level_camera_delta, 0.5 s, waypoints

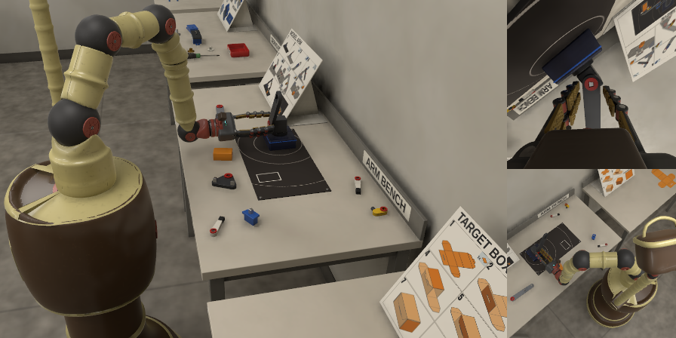R 46 802 1596, 98 -1 21, -18 -55 81, 50. Base. Camera 901, 0 53 85, 100 0 0

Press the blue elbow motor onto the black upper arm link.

R470500416474526545500 B500500500
